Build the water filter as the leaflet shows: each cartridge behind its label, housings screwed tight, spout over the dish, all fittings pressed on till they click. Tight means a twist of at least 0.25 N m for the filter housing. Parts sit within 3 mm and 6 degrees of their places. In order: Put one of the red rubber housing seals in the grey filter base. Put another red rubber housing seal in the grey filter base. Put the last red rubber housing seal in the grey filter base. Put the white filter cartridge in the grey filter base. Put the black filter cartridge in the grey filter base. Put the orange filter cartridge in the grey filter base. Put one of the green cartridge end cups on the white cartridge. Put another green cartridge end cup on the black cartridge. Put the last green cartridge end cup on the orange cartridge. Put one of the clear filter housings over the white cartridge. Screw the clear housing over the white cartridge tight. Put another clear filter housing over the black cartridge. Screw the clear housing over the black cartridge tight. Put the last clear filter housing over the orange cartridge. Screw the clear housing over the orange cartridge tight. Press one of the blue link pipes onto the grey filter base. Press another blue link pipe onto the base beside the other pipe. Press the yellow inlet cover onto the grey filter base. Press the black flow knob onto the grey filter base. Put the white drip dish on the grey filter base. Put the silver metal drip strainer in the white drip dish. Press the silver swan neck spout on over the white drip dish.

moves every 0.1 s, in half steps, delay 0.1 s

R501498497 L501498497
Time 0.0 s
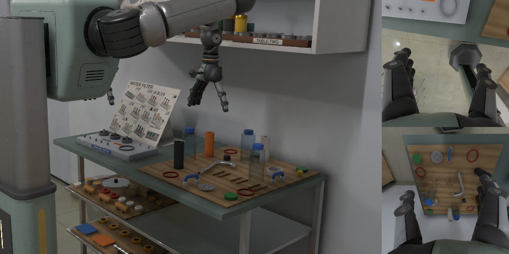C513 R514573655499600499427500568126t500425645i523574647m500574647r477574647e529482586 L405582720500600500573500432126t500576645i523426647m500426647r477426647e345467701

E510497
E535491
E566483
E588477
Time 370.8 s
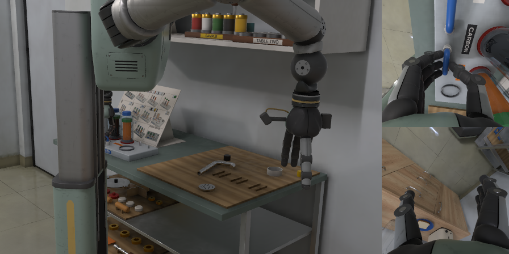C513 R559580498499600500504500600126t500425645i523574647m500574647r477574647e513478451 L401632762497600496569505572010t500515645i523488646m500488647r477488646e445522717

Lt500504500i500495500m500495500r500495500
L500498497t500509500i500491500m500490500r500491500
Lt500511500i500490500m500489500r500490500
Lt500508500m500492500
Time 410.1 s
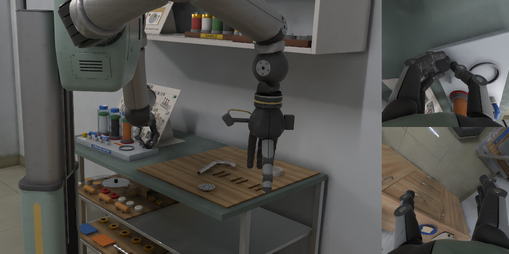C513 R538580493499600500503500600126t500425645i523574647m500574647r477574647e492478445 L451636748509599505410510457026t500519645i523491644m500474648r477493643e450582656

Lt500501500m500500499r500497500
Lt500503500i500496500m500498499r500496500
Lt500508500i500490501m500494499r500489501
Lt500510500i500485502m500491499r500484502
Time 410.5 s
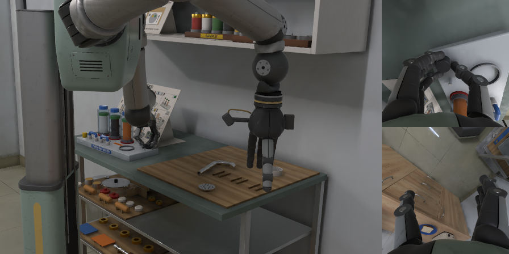C513 R538580493499600500503500600126t500425645i523574647m500574647r477574647e492478445 L451637748509599505410510457029t500520645i523489644m500473647r477490644e450582656

Lt500509500i500485502m500494500r500484502
Lm500498500
Li500494501m500501500r500494501
L500492500m500503500
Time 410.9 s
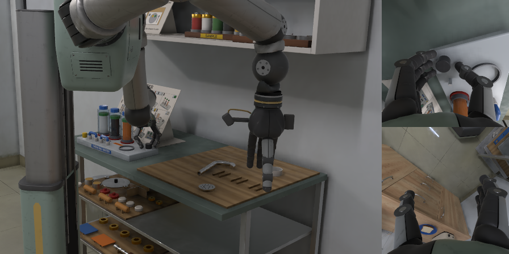C513 R538580493499600500503500600126t500425645i523574647m500574647r477574647e492478445 L451637748509599505410510457045t500530645i523474646m500467647r477473646e451582656

L500476500m500503500
L497464500m500503500
L497462500m500503500
L498468499i500499500m500502500
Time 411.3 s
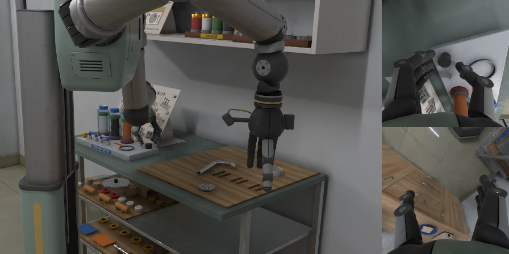C513 R538580493499600500503500600126t500425645i523574647m500574647r477574647e492478445 L452631748509599505410510457043t500530645i523472646m500469647r477472646e449582656

L498482499
hold
hold
L509488494498502499500t500503500i500497500m500498500r500497500
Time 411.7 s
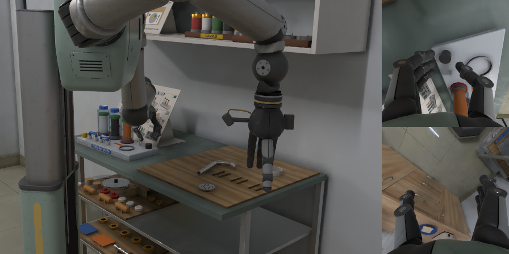C513 R538580493499600500503500600126t500425645i523574647m500574647r477574647e492478445 L452628748509599505410510457042t500530645i523471646m500471647r477472646e448582657

L524478490t500506500i500494500m500494500r500493500
L552478479496506499500t500510500i500491500m500491500r500490500
L581482467493510500500t500512500i500489500m500489500r500488500
L605488458493512500500t500512500i500489500m500489500r500489500
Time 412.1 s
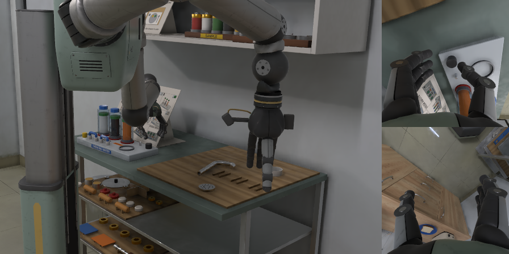C513 R538580493499600500503500600126t500425645i523574647m500574647r477574647e492478445 L460625745510600502409510460054t500536645i523465646m500465647r477465646e448582656

L614494452492512501500i500492500m500492500r500492500e513502492
L619498448492512501500e515500496
L618500447494512501500
L619502445494514501500
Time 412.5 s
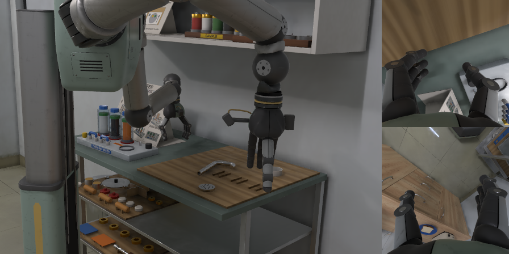C513 R538580493499600500503500600126t500425645i523574647m500574647r477574647e492478445 L486624734507600496405506468072t500546645i523456646m500456647r477456647e451583654

L620502444496514502500
L618500443498514503500
L618498443499514504500
L618498443499512504500
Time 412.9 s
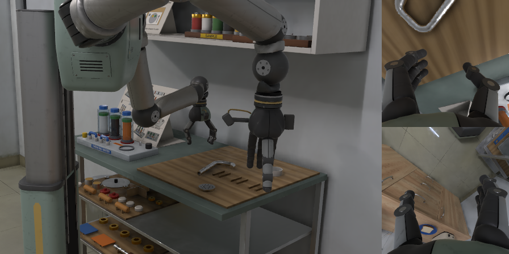C513 R538580493499600500503500600126t500425645i523574647m500574647r477574647e492478445 L512624721503600493402502478073t500546645i523456646m500456647r477455647e458582654

L617498441501512506500
L618500440503514507500
L620500441504514505500
L618502440503512502500
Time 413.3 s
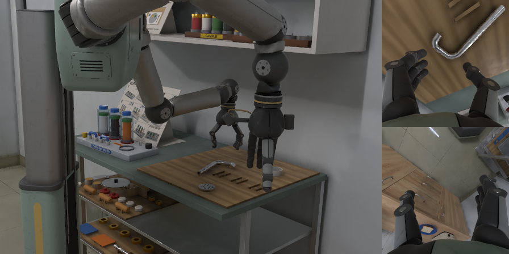C513 R538580493499600500503500600126t500425645i523574647m500574647r477574647e492478445 L538625709497600495401496488073t500546645i523456646m500456647r477455647e469579656

L619504438504512501500
L617508441504514501500
L612512445504514498500
L601516450502512494500
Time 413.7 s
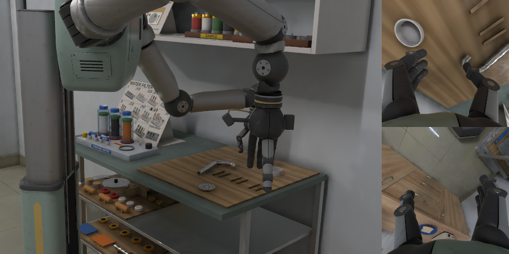C513 R538580493499600500503500600126t500425645i523574647m500574647r477574647e492478445 L561626698494600498400494496073t500546645i523455646m500456647r477455647e486572655

L583518457501512491500
L559522466501510491500
L536524477500506493500
L515516489
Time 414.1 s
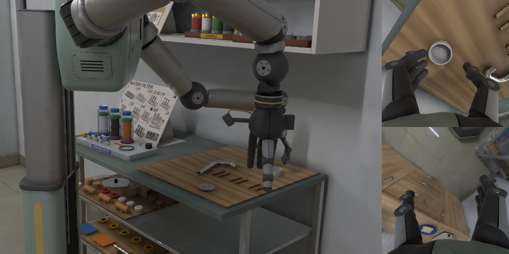C513 R538580493499600500503500600126t500425645i523574647m500574647r477574647e492478445 L581631688498600500400498505073t500546645i523455646m500456647r477455647e499564652

hold
L497498500500500497500
L497498500
hold
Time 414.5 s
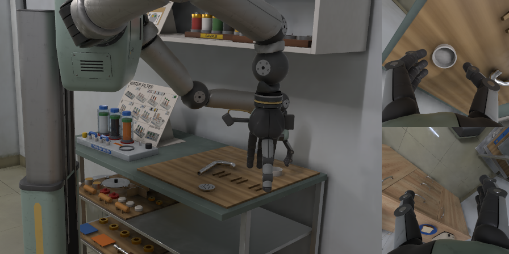C513 R538580493499600500503500600126t500425645i523574647m500574647r477574647e492478445 L582633687499600500400499506073t500546645i523455646m500456647r477455647e500563651

hold
hold
L497514500
L497530500
L498534499
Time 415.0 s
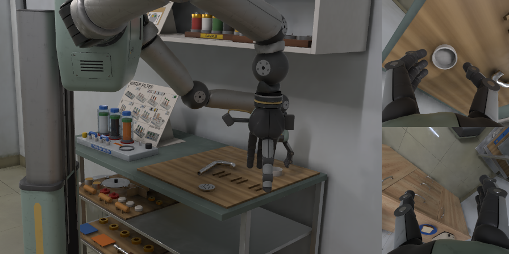C513 R538580493499600500503500600126t500425645i523574647m500574647r477574647e492478445 L582635687499600500400499506073t500546645i523455646m500456647r477455647e501563650

L500528500
L497516500
hold
hold
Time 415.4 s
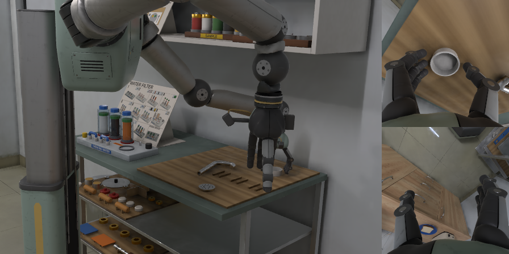C513 R538580493499600500503500600126t500425645i523574647m500574647r477574647e492478445 L582640687499600500400499506073t500546645i523455646m500456647r477455647e502562651

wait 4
Lt500496500i500504500m500503500r500504500
Lt500493500i500507500m500507500r500507500
Lt500490500i500510500m500510500r500510500
Lt500488500i500511500m500512500r500511500
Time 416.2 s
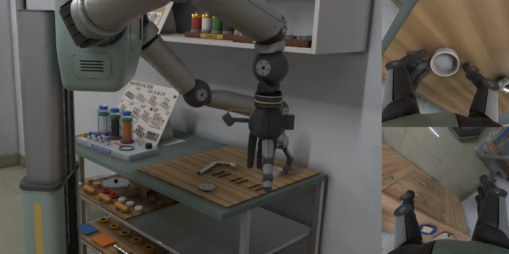C513 R538580493499600500503500600126t500425645i523574647m500574647r477574647e492478445 L582640687500600500400500506068t500544645i523458646m500458647r477458647e502562651

Lt500488500i500511500m500511500r500511500
Lt500497500i500501500m500501500r500501500
Lt500494499i500501500m500504499r500501500
Lt500490497i500501499m500507498r500501499
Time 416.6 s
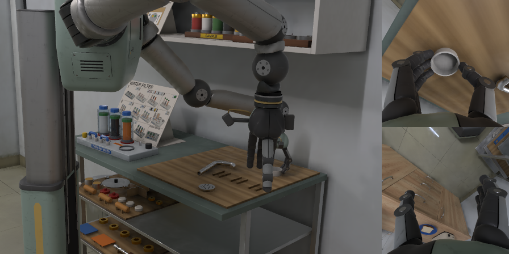C513 R538580493499600500503500600126t500425645i523574647m500574647r477574647e492478445 L582640687500600500400500506054t500536645i523469647m500464647r477469647e502562651

Lt500489497i500503499m500509498r500503499
Lt500487497i500506499m500512498r500506499
Li500506499m500514498
Lm500515498
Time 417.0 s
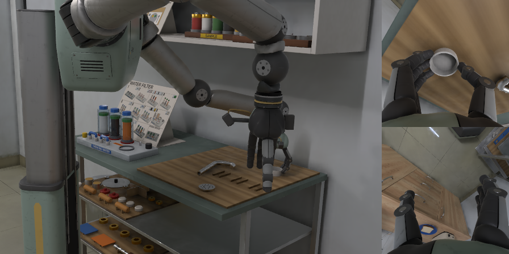C513 R538580493499600500503500600126t500425645i523574647m500574647r477574647e492478445 L582640687500600500400500506053t500534644i523469646m500463647r477469646e502562651

hold
L497488500
L494474501
L481464509497498500500
L459462522496492502500
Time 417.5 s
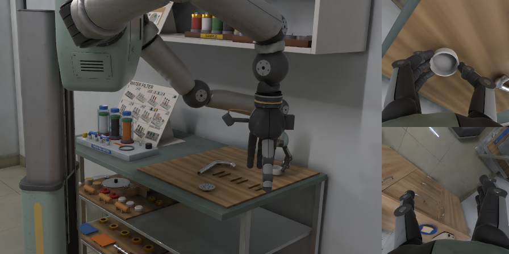C513 R538580493499600500503500600126t500425645i523574647m500574647r477574647e492478445 L582638687500600500400500506053t500534644i523470646m500463647r477471646e501563650

L435466539493486503500
L406474551490480503500
L389480558490478503500
L379484561493476503500
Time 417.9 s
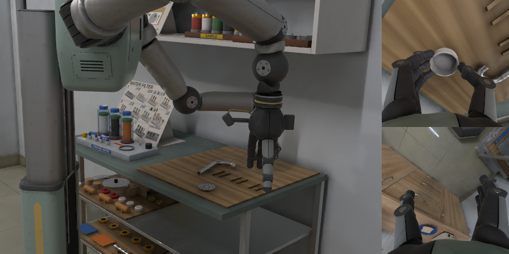C513 R538580493499600500503500600126t500425645i523574647m500574647r477574647e492478445 L569631694499600495400499496053t500534644i523470646m500463647r477471646e491570652

L379488558494476501500
L376492558497474500500
L376494558497474500500e433522513
L377494557498476499500e436516513
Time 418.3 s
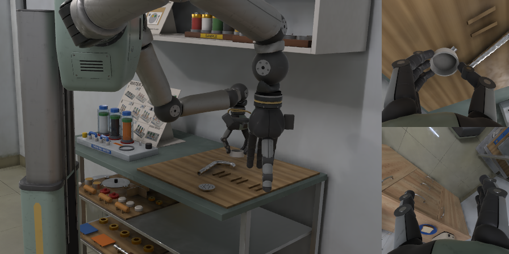C513 R538580493499600500503500600126t500425645i523574647m500574647r477574647e492478445 L543628707500600491403498477053t500534644i523470646m500463647r477471646e475578654

L377494557500476500500
L376494556502476501500
L375496553504476501500
L375496550504476501500
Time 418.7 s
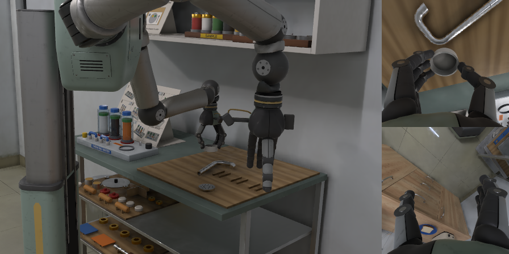C513 R538580493499600500503500600126t500425645i523574647m500574647r477574647e492478445 L516627720503600491408499460053t500534644i523470646m500463647r477471646e461581655

L376492548504478501500
L374490547504478501500
L372490543507478500500
L370488539507478500500
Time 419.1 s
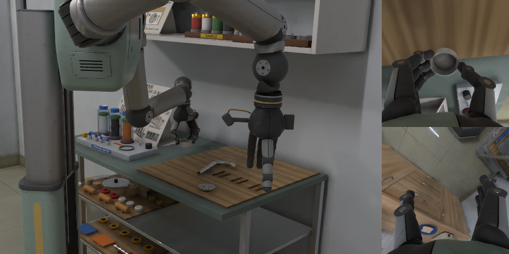C513 R538580493499600500503500600126t500425645i523574647m500574647r477574647e492478445 L489626731505600495417501445053t500534644i523470646m500463647r477471646e450583654

L368486535506478502500
L369486531505478504500
L371492525503478502500
L368500522500478503500
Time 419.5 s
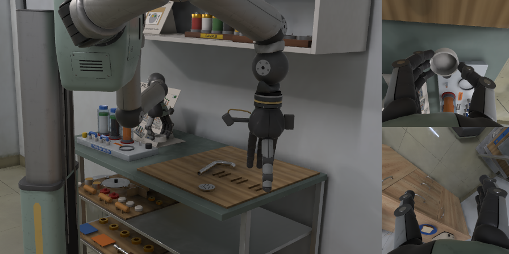C513 R538580493499600500503500600126t500425645i523574647m500574647r477574647e492478445 L461623739506600500427504432053t500534644i523470646m500463647r477471646e442583654

L384514517500482503500
L402526513499484504500
L424534506499488504500
L446536503499492504500
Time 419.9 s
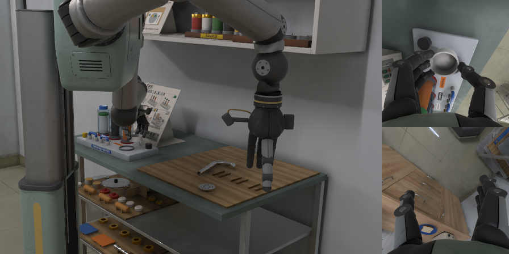C513 R538580493499600500503500600126t500425645i523574647m500574647r477574647e492478445 L436626743504600501438503422053t500534644i523470646m500463647r477471646e438582655

L470528500
L487510501500498500500
hold
hold
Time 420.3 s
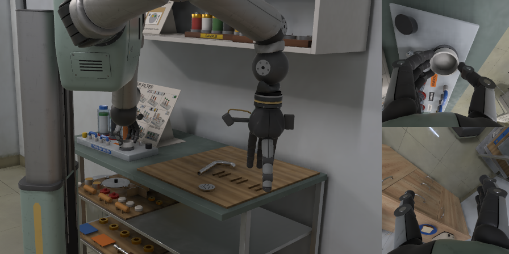C513 R538580493499600500503500600126t500425645i523574647m500574647r477574647e492478445 L428632743503600500441502419053t500534644i523470646m500463647r477471646e438582656

L498500499502500501500
hold
hold
hold
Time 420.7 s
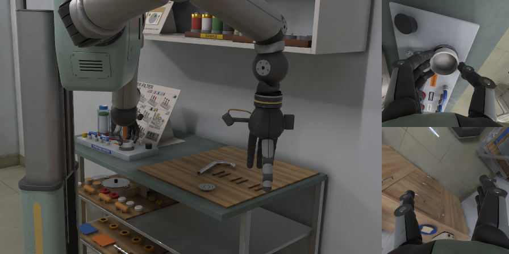C513 R538580493499600500503500600126t500425645i523574647m500574647r477574647e492478445 L428632743502600501441502419053t500534644i523470646m500463647r477471646e438582656

L500500500
L499502502
L499504502
L497508500
L497508500
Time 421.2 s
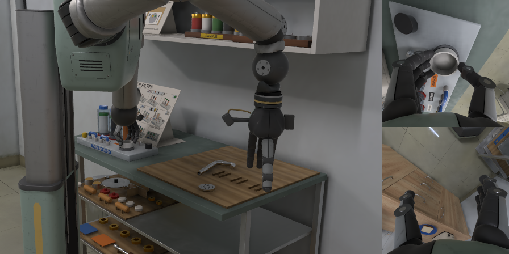C513 R538580493499600500503500600126t500425645i523574647m500574647r477574647e492478445 L428633744502600501441502419053t500534644i523470646m500463647r477471646e438582656

L498508499
L498508499
L498508499
L500506500
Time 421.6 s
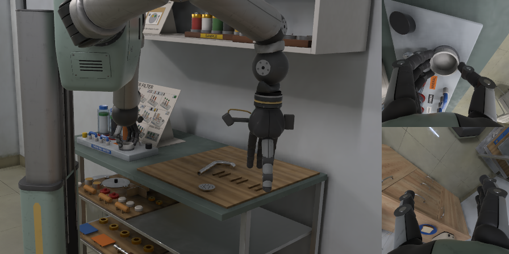C513 R538580493499600500503500600126t500425645i523574647m500574647r477574647e492478445 L428635744502600501441502419053t500534644i523470646m500463647r477471646e439582656

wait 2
Lt500491499i500504500m500511499
Lt500497500i500501500m500504500r500501500
Lt500501500i500499500m500499500r500499500
hold
Lt500501500i500499500m500499500r500499500
Li500499500m500499500r500498500
Lt500503500i500497500m500497500r500497500
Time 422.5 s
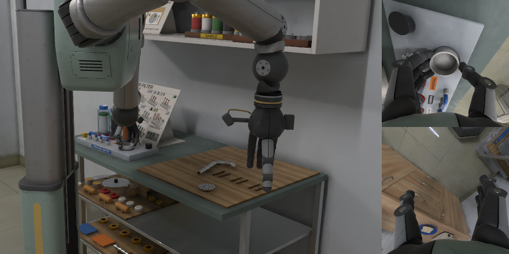C513 R538580493499600500503500600126t500425645i523574647m500574647r477574647e492478445 L428635744502600501441502419056t500536645i523469646m500462647r477470646e440582656

Lt500507500i500491500m500493500r500491500
Lt500511500i500488500m500491500r500488500
Lt500508500m500494499
Lm500498499
Lm500501500
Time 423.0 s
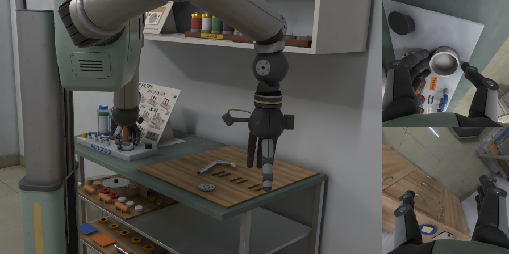C513 R538580493499600500503500600126t500425645i523574647m500574647r477574647e492478445 L428636744502600501441502419072t500544645i523459646m500454647r477459646e440582656

Lm500502500
hold
hold
L498482499t500501500i500498500m500499500r500498500
L501466496m500499500
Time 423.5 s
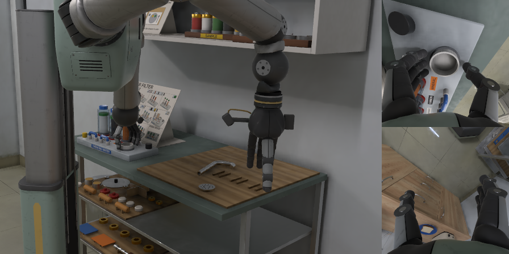C513 R538580493499600500503500600126t500425645i523574647m500574647r477574647e492478445 L428635744503600501441502419072t500546645i523457646m500455646r477457646e440582656

L515462483501504498500e484502488
L534468467501506496500
L558478443498508496500
L577490425497510500500
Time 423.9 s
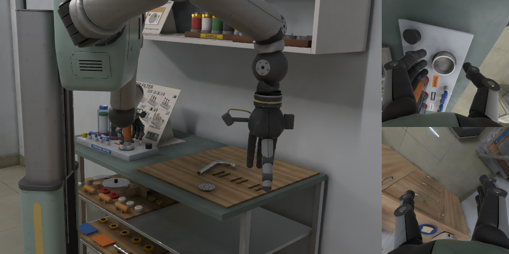C513 R538580493499600500503500600126t500425645i523574647m500574647r477574647e492478445 L434628739504600501439504421073t500546645i523455646m500455646r477455646e437583653

L588500413495508506500
L590504407496506509500
L589508404497504510500
L589508401497502510500
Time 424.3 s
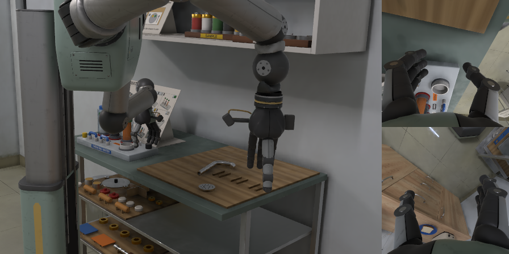C513 R538580493499600500503500600126t500425645i523574647m500574647r477574647e492478445 L453628719498600499434498425073t500546645i523455646m500455646r477455646e432585638

L584506401499500509500
L583504400500500507500
L581502396501498506500
L579500394503498502500e458486517
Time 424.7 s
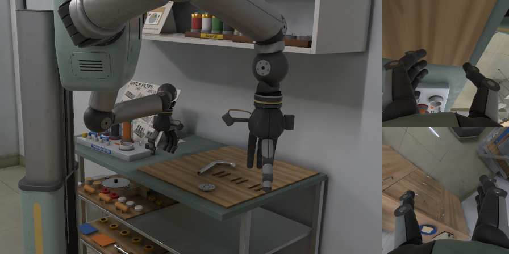C513 R538580493499600500503500600126t500425645i523574647m500574647r477574647e492478445 L472629697490600499434493425073t500546645i523455646m500455646r477455646e420582632

L576498392506498499500
L575498394505498496500
L576498395502498494500
L578500393500500490500
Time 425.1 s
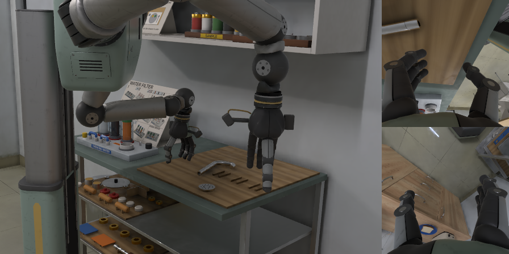C513 R538580493499600500503500600126t500425645i523574647m500574647r477574647e492478445 L488629673490599503435496424073t500546645i523455646m500455646r477455646e412579638

L577504398498502489500
L576510402497504488500
L569514415495506489500
L558518431497506490500
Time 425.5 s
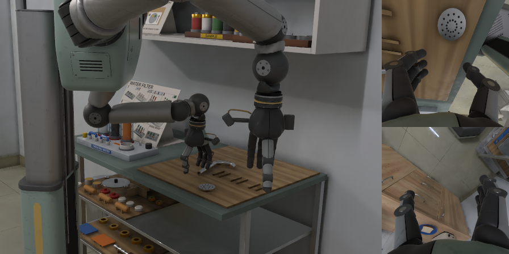C513 R538580493499600500503500600126t500425645i523574647m500574647r477574647e492478445 L505631650497600502434500425074t500546645i523455646m500455646r477455646e417581642

L544524450497506493500
L528524468
L513516485500502497500
hold
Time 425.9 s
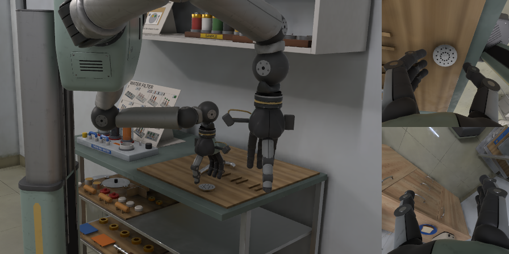C513 R538580493499600500503500600126t500425645i523574647m500574647r477574647e492478445 L514635640501600501431501428074t500546645i523455646m500455646r477455646e424583641

hold
hold
hold
hold
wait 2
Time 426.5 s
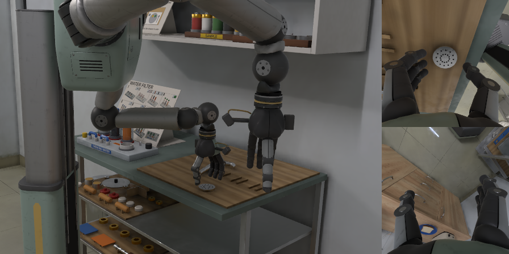C513 R538580493499600500503500600126t500425645i523574647m500574647r477574647e492478445 L514636640501600502431502428074t500546645i523455646m500455646r477455646e424583640

hold
hold
L498500503
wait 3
L500500500
L500504500
L499508502
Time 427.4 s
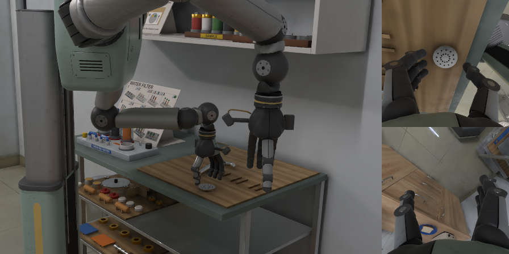C513 R538580493499600500503500600126t500425645i523574647m500574647r477574647e492478445 L514636640501600502431502428074t500546645i523455646m500455646r477455646e424583640

L499510502
L499510502
L500510500
L499510502
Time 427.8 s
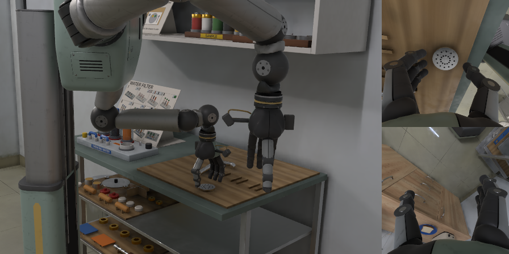C513 R538580493499600500503500600126t500425645i523574647m500574647r477574647e492478445 L514638640501600502431502428074t500546645i523455646m500455646r477455646e424583639

L499508502
L499508502
L499508502
L499510502
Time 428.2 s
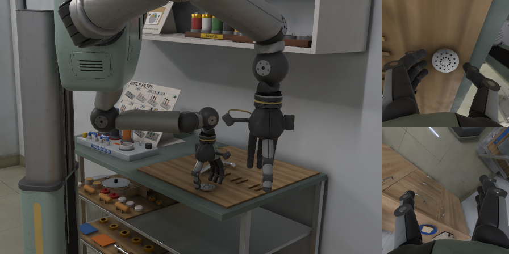C513 R538580493499600500503500600126t500425645i523574647m500574647r477574647e492478445 L514640640501600502431502428074t500546645i523455646m500455646r477455646e425583637

L497510500
L497508500
L499508502
L499508502
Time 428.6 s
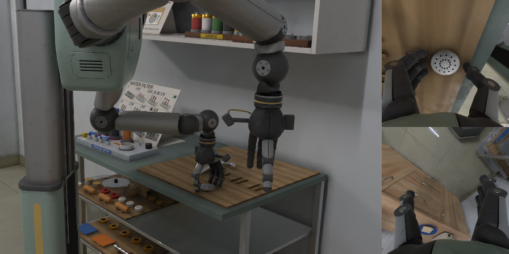C513 R538580493499600500503500600126t500425645i523574647m500574647r477574647e492478445 L514643640501600502431502428074t500546645i523455646m500455646r477455646e424583636

hold
L499498502
hold
hold
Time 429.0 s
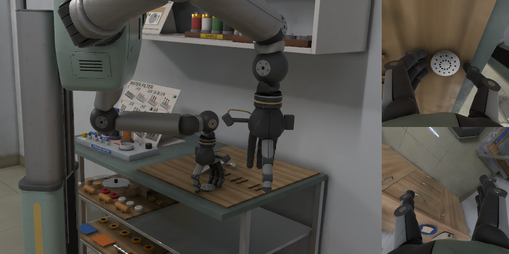C513 R538580493499600500503500600126t500425645i523574647m500574647r477574647e492478445 L514643640501600501431502428074t500546645i523455646m500455646r477455646e425584635

L497500500
hold
hold
Lt500496500i500504500m500503500r500504500
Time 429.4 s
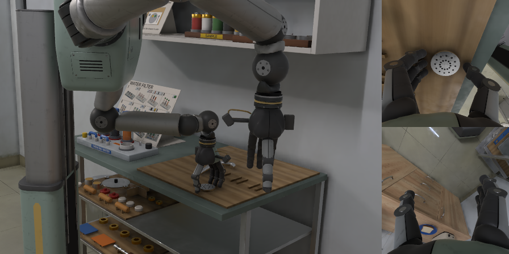C513 R538580493499600500503500600126t500425645i523574647m500574647r477574647e492478445 L514643640501600502431502428074t500546645i523455646m500455646r477455646e425583636

Lt500493500i500507500m500507500r500507500
Lt500490500i500510500m500510500r500510500
Lt500488500i500511500m500512500r500512500
Lt500488500i500511500m500512500r500511500
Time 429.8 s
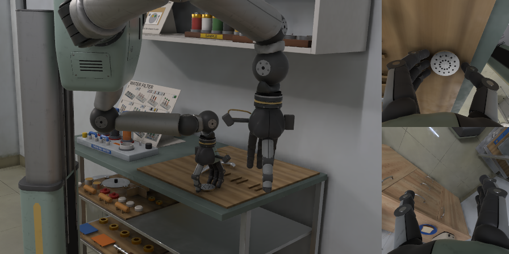C513 R538580493499600500503500600126t500425645i523574647m500574647r477574647e492478445 L514643640501600501431502428061t500541645i523462646m500462646r477463646e425583636

Lt500498500i500501500m500501500r500501500
Lt500495499i500499500m500502499r500499500
Lt500490498i500501500m500505499r500501500
Lt500488498i500504500m500508499r500503500
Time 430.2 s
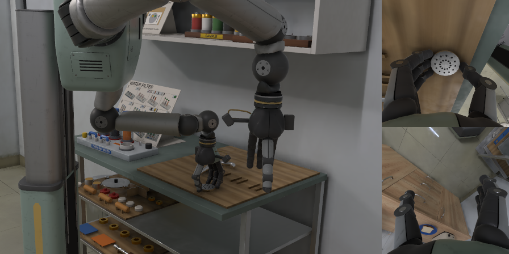C513 R538580493499600500503500600126t500425645i523574647m500574647r477574647e492478445 L514643640501600501431502428056t500537645i523467646m500463646r477467646e425583636

Lt500487498i500506499m500511499r500506499
Lt500488498i500506499m500513498r500505499
Lt500488498i500506499m500514498r500505499
Lt500487498
L499492502
L498478503
